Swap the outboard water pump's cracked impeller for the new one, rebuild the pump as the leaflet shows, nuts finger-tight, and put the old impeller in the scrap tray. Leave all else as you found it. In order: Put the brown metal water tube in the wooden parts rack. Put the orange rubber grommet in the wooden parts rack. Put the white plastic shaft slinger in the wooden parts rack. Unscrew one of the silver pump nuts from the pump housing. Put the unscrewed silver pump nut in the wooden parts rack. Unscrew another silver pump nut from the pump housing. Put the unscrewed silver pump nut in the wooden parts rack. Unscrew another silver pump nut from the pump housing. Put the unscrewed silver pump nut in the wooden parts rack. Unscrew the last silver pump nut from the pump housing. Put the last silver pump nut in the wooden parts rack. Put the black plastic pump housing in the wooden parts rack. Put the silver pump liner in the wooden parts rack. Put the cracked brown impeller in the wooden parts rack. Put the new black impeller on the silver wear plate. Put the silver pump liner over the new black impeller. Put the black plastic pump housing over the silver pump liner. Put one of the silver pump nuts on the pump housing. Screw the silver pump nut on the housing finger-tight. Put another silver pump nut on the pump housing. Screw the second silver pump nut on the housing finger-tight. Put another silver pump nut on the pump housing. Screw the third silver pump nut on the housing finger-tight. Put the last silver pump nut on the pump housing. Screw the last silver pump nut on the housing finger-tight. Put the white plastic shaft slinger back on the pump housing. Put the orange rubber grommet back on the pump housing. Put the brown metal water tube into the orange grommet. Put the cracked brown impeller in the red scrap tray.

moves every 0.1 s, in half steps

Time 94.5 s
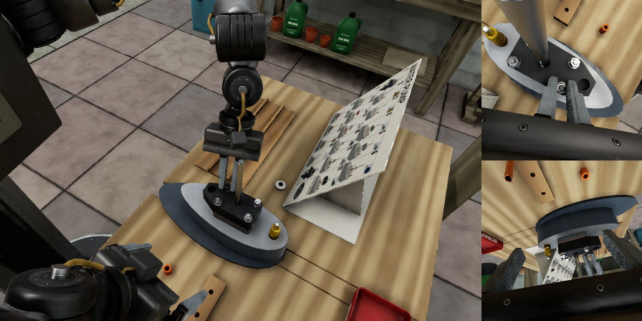C551 R478621292535581547420500559110e433558201 L498633340493590457402500518014e489551428

L500498498500458500500
L500498498500458502500
L500498498500458502500
L500496500500458500500
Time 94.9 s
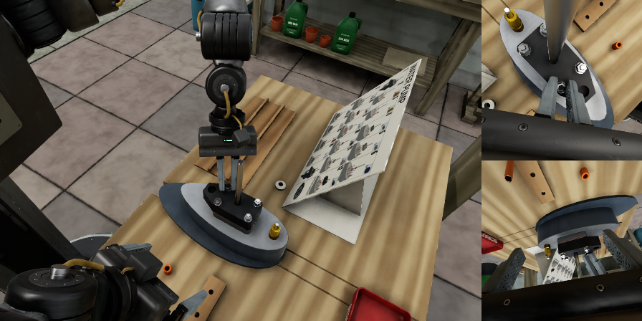C551 R478621292535581547420500559110e433558201 L498633340506590457401500488014e489551429

L500496500500458500500
L502496498500458500500
L502496498500458500500e509484479
L502496498498458500500
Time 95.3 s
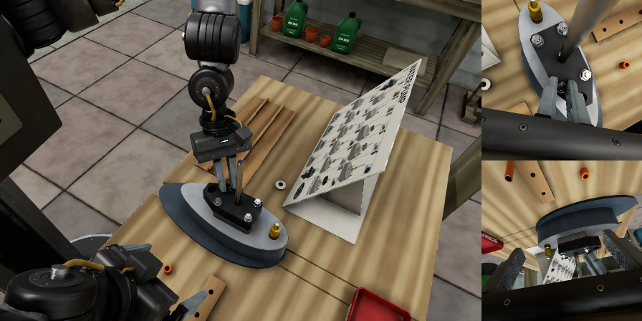C551 R478621292535581547420500559110e433558201 L498633340518590460409500459014e490549425

L502494498498458500500
L502494498500458500500
L502494498500458500500
L500496498500458498500e512470447
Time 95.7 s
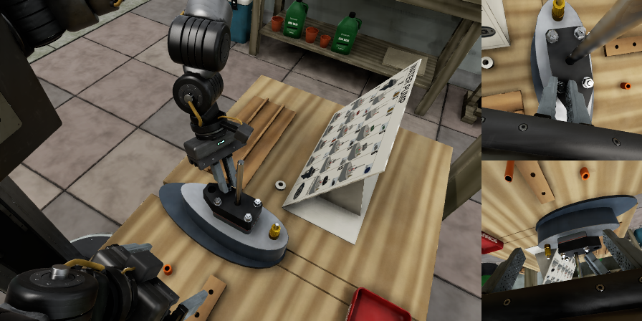C551 R478621292535581547420500559110e433558201 L499633341528590467425500434014e493546418

L500494500500458498500
L500494500500458500500
L500494500500460500500
L502494500500460498500
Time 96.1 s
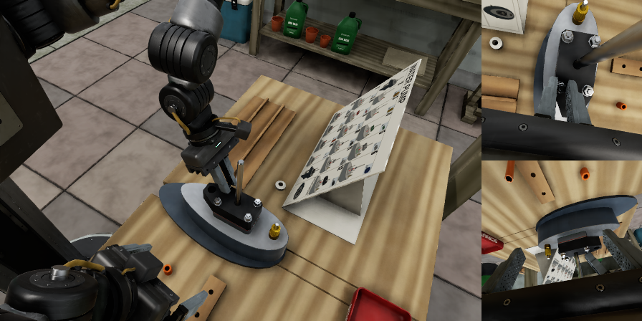C551 R478621292535581547420500559110e433558201 L499633341537590477447500415014e494541406

L502494500500458498500
L500494500500458498500
L502494500500458498500e498470431
L502494502500458500500
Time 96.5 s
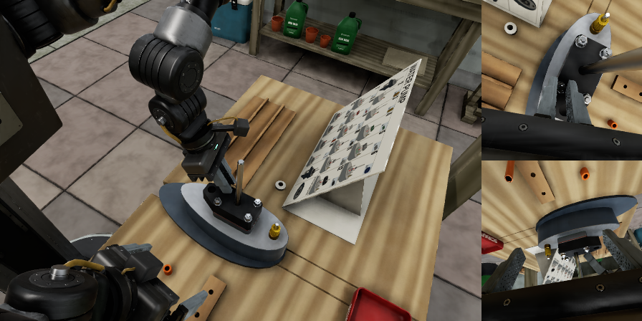C551 R478621292535581547420500559110e433558201 L499633341542590489474500403014e495536392

L502494502500456500500
L502492502500460498500
L502492500500474498500
hold
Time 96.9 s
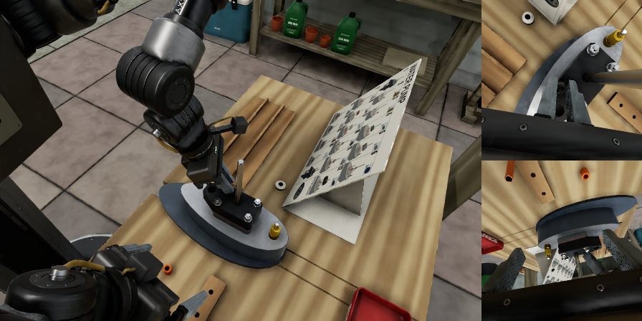C551 R478621292535581547420500559110e433558201 L499633341543590500500500400014e494534382

hold
hold
hold
L502492500500500498515
L502492500500500498508
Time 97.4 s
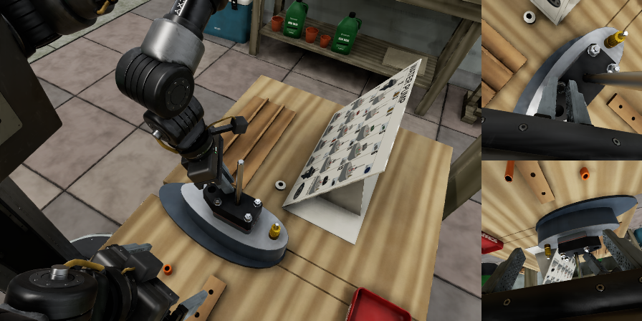C551 R478621292535581547420500559110e433558201 L499633341543590500501500400014e494533382

hold
L498498502
L498502500500510500500
L500504500500526500500
